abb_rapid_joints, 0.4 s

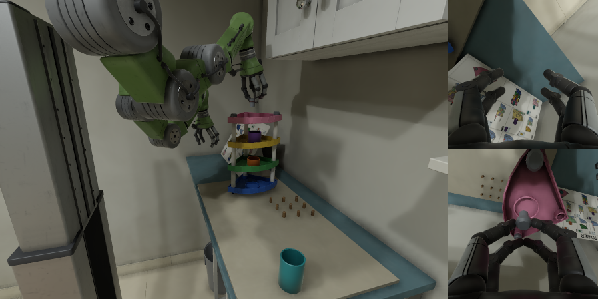R joints -50 43 58 22 114 140 67, 506 242 415, 29 6 -95, -23 97 -1, 20, tips 18 -17 146, 18 19 146, -18 6 143, -18 -7 143. L joints 51 -6 37 92 126 143 25, 357 527 168, 16 14 -98, -66 75 0, 66, tips 18 41 147, 18 -41 147, -18 -41 147, -18 41 147. Torso joints 847. Base. Camera 147 -586 478, 25 92 -29, 96 -26 0
T_ROB_R: MoveAbsJ [-50.3,43.2,58.0,22.1,114.3,140.4,67.5], vmax, fine, tool0;
T_ROB_R: g_MoveTo 20.1;
T_ROB_R: Set_thumb [18.3,-17.0,146.3];
T_ROB_R: Set_index [18.4,19.1,146.0];
T_ROB_R: Set_middle [-18.4,5.9,142.7];
T_ROB_R: Set_ring [-18.4,-6.6,142.6];
T_ROB_L: MoveAbsJ [51.1,-6.2,37.2,91.5,125.6,143.4,24.7], vmax, fine, tool0;
T_ROB_L: g_MoveTo 66.2;
T_ROB_L: Set_thumb [18.5,41.3,146.7];
T_ROB_L: Set_index [18.4,-40.9,146.6];
T_ROB_L: Set_middle [-18.4,-40.9,146.7];
T_ROB_L: Set_ring [-18.4,40.6,146.7];
Set_torso [847.4];
Set_base [0.0,0.0,0.0];

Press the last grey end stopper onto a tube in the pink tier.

T_ROB_R: MoveAbsJ [-54.2,67.6,24.5,21.9,127.2,122.7,79.1], vmax, fine, tool0;
T_ROB_R: g_MoveTo 5.2;
T_ROB_R: Set_thumb [18.3,-5.9,142.3];
T_ROB_R: Set_index [18.4,2.4,140.0];
T_ROB_R: Set_middle [-18.4,1.3,140.6];
T_ROB_R: Set_ring [-18.4,-1.7,140.6];
T_ROB_L: MoveAbsJ [51.1,-6.3,37.4,91.6,125.5,143.6,24.6], vmax, fine, tool0;
T_ROB_L: Set_thumb [18.5,41.1,146.7];
T_ROB_L: Set_index [18.4,-40.9,146.9];
T_ROB_L: Set_middle [-18.4,-41.3,146.8];
T_ROB_L: Set_ring [-18.4,41.0,146.7];
Set_base [0.1,-0.1,0.0];
